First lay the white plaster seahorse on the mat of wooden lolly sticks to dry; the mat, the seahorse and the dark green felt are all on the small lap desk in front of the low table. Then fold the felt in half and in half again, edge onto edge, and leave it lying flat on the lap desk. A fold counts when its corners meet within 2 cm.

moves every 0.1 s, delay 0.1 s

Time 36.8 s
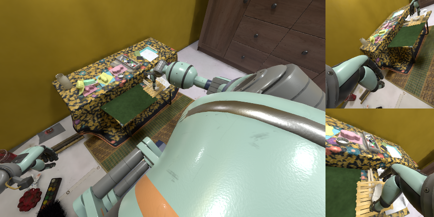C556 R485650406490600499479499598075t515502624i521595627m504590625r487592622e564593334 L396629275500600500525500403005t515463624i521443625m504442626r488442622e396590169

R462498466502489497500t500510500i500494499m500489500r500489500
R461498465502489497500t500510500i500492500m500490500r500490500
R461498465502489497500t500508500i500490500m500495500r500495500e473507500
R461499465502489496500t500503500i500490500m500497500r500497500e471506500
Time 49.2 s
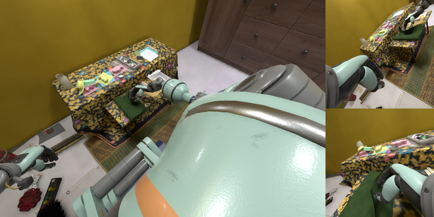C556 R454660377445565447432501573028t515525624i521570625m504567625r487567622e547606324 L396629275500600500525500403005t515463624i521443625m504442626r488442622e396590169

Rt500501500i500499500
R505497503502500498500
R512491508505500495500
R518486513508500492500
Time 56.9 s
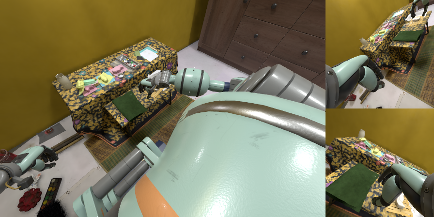C556 R476641372480598498432488572047t515516624i521578626m504578626r488578622e582587329 L396629275500600500525500403005t515463624i521443625m504442626r488442622e396590169

hold
hold
R501506489505500504500t500501500i500498500m500499500r500499500
R501510478510499509500t500505499i500496499m500498499
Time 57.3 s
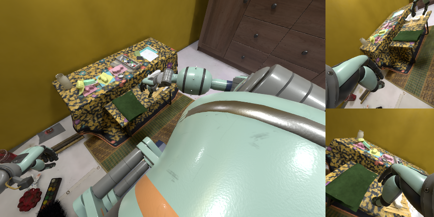C556 R477641374479598498432486572047t515516624i521578626m504578626r488578622e583587329 L396629275500600500525500403005t515463624i521443625m504442626r488442622e396590169

R501512471513499511500t500501500i500499500
R501511471514499512500
R501512471514499512500i500501500
R501513471514499512500
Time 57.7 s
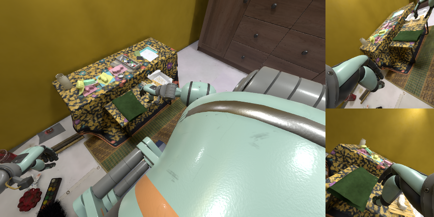C556 R477644365465593513434465567044t515518624i521576626m504576625r488577622e589596315 L396629275500600500525500403005t515463624i521443625m504442626r488442622e396590169

R501514473514499512500
R501516475514499512500
R501518479513500512500
R501519483513500512500
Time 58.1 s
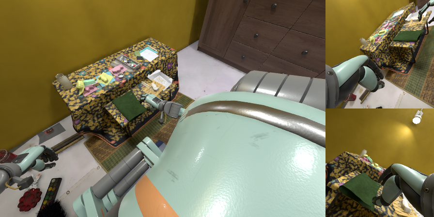C556 R476648354450581530441442556044t515517624i521576625m504576625r488577622e587610288 L396629275500600500525500403005t515463624i521443625m504442626r488442622e396590169

R501520486513500512500
R501522488513500512500
R501523490513500512500
R500523491513500513500
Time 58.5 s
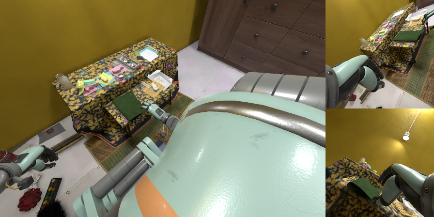C556 R476656349437564544452424543044t515517624i521576625m504576625r488577622e573618264 L396629275500600500525500403005t515463624i521443625m504442626r488442622e396590169

R498521493513500513500
R495519496512501512500
R490515502509501509500
R486513508507500507500
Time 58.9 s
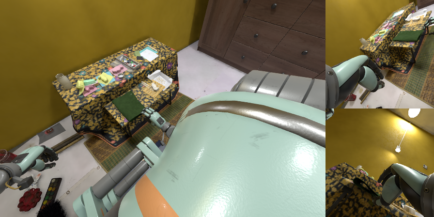C556 R474663347428543554467410528044t515517624i521576625m504576625r488577622e557622260 L396629275500600500525500403005t515463624i521443625m504442626r488442622e396590169

R484509512505500505500
R485507511504500504500
R490504507
hold
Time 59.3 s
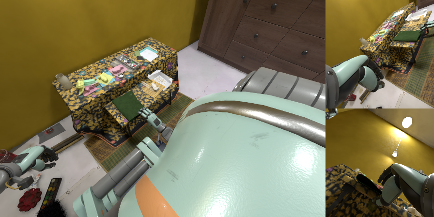C556 R468667350425532558475405520044t515517624i521576625m504576625r488577622e546624269 L396629275500600500525500403005t515463624i521443625m504442626r488442622e396590169

R501501500500500500500
hold
hold
Rt500502500i500498500m500499501r500498500
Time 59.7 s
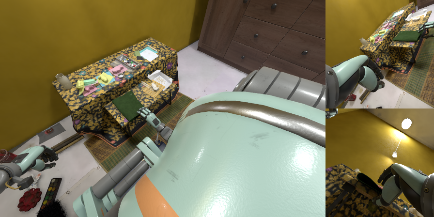C556 R467667351425531558475405519044t515517624i521576625m504576625r488577622e545624270 L396629275500600500525500403005t515463624i521443625m504442626r488442622e396590169

Rt500505500i500495500m500496501r500494500
R500501500t500505500i500495500m500495500
Rt500505500i500495500m500494500r500494500
Rt500504500i500495500m500494500r500494500
Rt500504500i500495500m500495500r500494500
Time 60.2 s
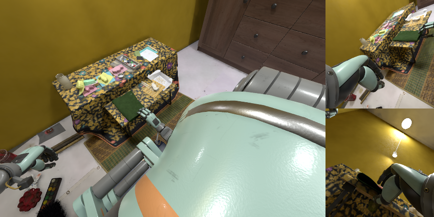C556 R467667351425531558475405519034t515522625i521571625m504571625r488571622e544624270 L396629275500600500525500403005t515463624i521443625m504442626r488442622e396590169

Rt500504500i500495500m500494500r500494500
Rt500505500i500495500m500494500r500494500
Rt500505500i500495500m500494500r500494500
Rt500505500i500495500m500494500r500494500
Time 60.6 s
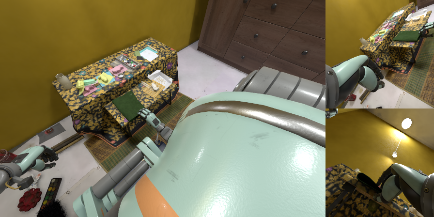C556 R467667351425531558475405519022t515527625i521564625m504563626r488563622e544624270 L396629275500600500525500403005t515463624i521443625m504442626r488442622e396590169

Rt499505500i500495500m500494500r500494499
Rt499505500i500495500m500494500r500494499
Rt500505500i500494500m500494500r500494500
Rt500506500i500494500m500494500
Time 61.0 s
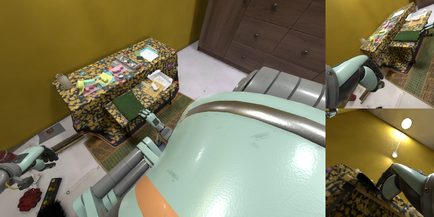C556 R467667351425531558475405519009t515533625i521558626m504555626r488555621e544624270 L396629275500600500525500403005t515463624i521443625m504442626r488442622e396590169

Rt500506500i500494500m500494500r500495500
Rt500506500i500494499m500494499r500495500
Rt500509499i500493498
Rt501508499i500497499
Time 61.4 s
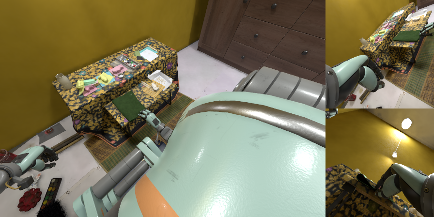C556 R467667351425531558476405519001t515536626i521552626m504552627r488549622e544624270 L396629275500600500525500403005t515463624i521443625m504442626r488442622e396590169

Rt502521492i499489496m501491495
Rt505536482i498481491m502486492
Rt507545473i497474486m502482490
Rt507542475i497479488m503483491
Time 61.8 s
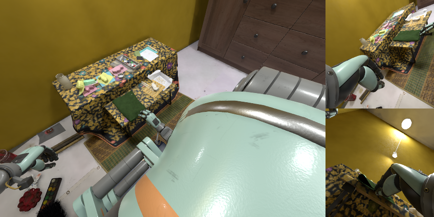C556 R467667351425531558476405519000t513541625i521546624m502551627r488547622e544624270 L396629275500600500525500403005t515463624i521443625m504442626r488442622e396590169

hold
Rt508539476
hold
Rt508537477m502481489
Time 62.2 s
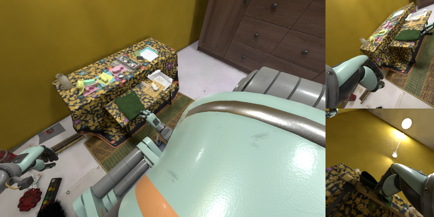C556 R467667351425531558475405519000t512545623i521544623m503553628r488547622e545624270 L396629275500600500525500403005t515463624i521443625m504442626r488442622e396590169

hold
hold
R509498493495500495500
R517494486490500490500e529496466
R521491481487500488500
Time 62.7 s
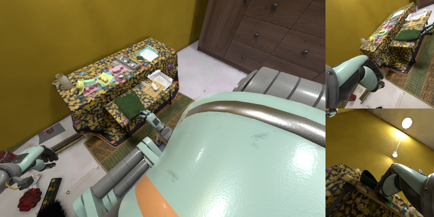C556 R468667350425534557473406522000t512546623i521544623m503553628r488547622e547624268 L396629275500600500525500403005t515463624i521443625m504442626r488442622e396590169

R518489484487501488500
R512488491486501488500
R504485498486500488500
R497483504486500487500
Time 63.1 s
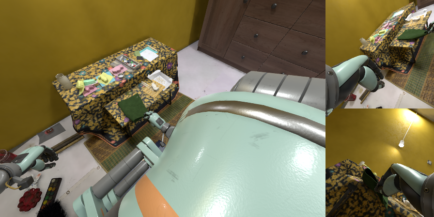C556 R475664344434558548457418539000t512547623i521544623m503553628r488547622e563620255 L396629275500600500525500403005t515463624i521443625m504442626r488442622e396590169

R494482507486500487500
R492481510486500487500
R491481511486500487500 L502501501
R490483512486500487500 L507503509501501500500
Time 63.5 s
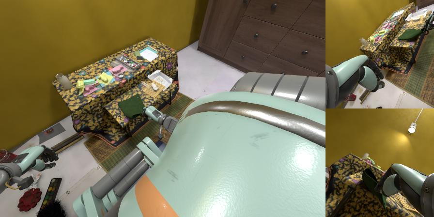C556 R473656346447577535444437554000t512547623i521544623m503553628r488547622e580616272 L396629275500600500525500403005t515463624i521443625m504442626r488442622e396590169

R489485512486500487500 L514506518502502501500
R488485514486500486500 L520509526504502501500
R487485515485499486500 L524510531504503501500
R487486516485499487500 L526511533504503501500
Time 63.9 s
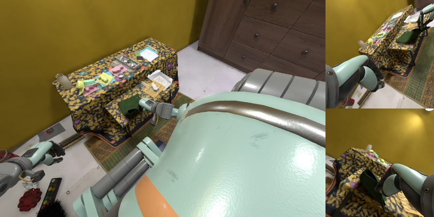C556 R469650350463591518434461565000t512547622i521544623m503553628r488547622e583607302 L400631281499600503523503403005t515463624i521443625m504442626r488442622e398594175

R486489517485500487500 L526511533505503501500
R484491519486500487500 L526511533505503501500
R482493521486499487500 L525511533505503501500
R479498524486499487500 L525511533504503501500
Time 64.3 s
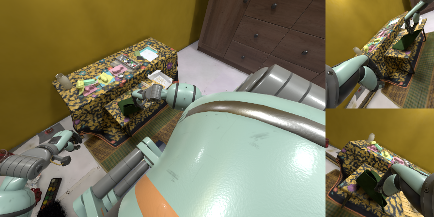C556 R464646357482598498429488570000t512548622i521544623m503553628r488547622e573600322 L411635295499600509519509402005t515463624i521443625m504442626r488442622e404602186

R476501525485500487500 L525511533504503501500
R475505525485500487500 L526511533505503501500
R477508525486500488500 L525511533505503501500
R479512522489500490500 L525511533505503501500
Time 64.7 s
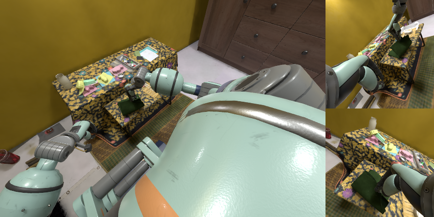C556 R455646367501597477430517569000t512548622i521544623m503553628r488547622e552597333 L421640310498599515515516402005t515463624i521443625m504442626r488442622e411608198

R481516520492500493500 L525511533505503501500
R483519518493500494500 L525511532505503501500
R485520517494500494500 L524510530504502501500
R488519514495500495500 L518508524503502501500
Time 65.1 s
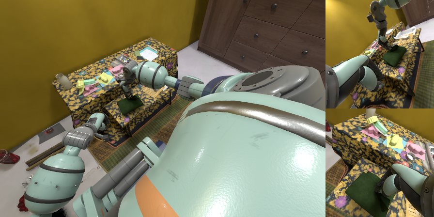C556 R447652375513592463433536565000t512548622i521544623m503553628r488547622e531593336 L432644324498598522510522403005t515463624i521443625m504442626r488442622e420611209

R490517512496500496500 L513506516503502501500e505498515
R494511507497500497500 L508503509
L505502504
R502501499 L502501501
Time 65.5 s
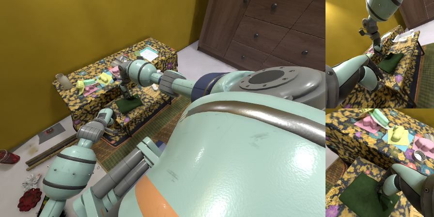C556 R443658381519588456435545562000t512548622i521544623m503553628r488547622e513586336 L437646332498597526508526404005t515463624i521443625m504442626r488442622e424611215

hold
hold
hold
R502501501500502500500 L502501513
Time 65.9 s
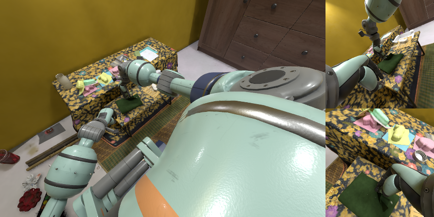C556 R443658381520588457435545562000t512548622i521544623m503553628r488547622e512586336 L438647332498597526508526404005t515463624i521443625m504442626r488442622e424611215

R502503504500504500500 L502503527
R501504506500504500500 L503504538
R502503505500504500500 L503505541
L504505541e509480543
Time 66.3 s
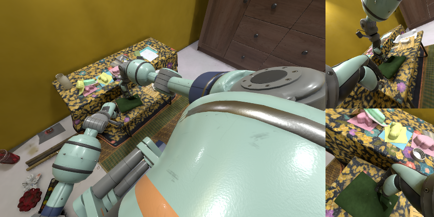C556 R442660383518588456439545565000t512548622i521544623m503553628r488547622e510584336 L438648344498597526508526404006t515463624i521443625m504442626r488442622e427609224

R503500499 L504508537e504476541
L504514526e502478533
L503520515e503484523
L502522506e503489516
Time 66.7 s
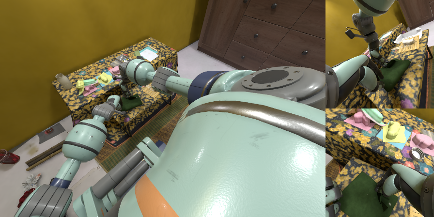C556 R442660384517588455440545566000t512548622i521544623m503553628r488547622e508583336 L440652357498597525508526404006t515463624i521443625m504442626r488442622e429601240

L502520502e501491512
L501518500e501492510
L501516499e502493509
L501510499e502494507
